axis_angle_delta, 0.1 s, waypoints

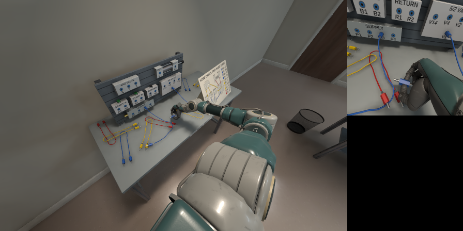R 460 -486 812, 18 41 -89, 90 -43 -1, 3, tips 18 34 106, 19 58 107, 6 46 63, -10 43 56, -22 42 51. Base. Head -50 48. Camera 102 -67 1447, 43 -51 -74, -77 -64 0

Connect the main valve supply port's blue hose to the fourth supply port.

position: 1.2 0.5 0.3; rotation: 0.06 -0.05 -1.00 7.1; gripper: 0.0; thumb: 0.2 1.1 -0.6; index: 0.2 -0.9 -0.5; middle: 0.0 0.0 0.0; ring: 0.0 0.0 0.0; little: 0.0 0.0 0.0
base: -0.1 0.0 0.0
head: 0.2 0.0
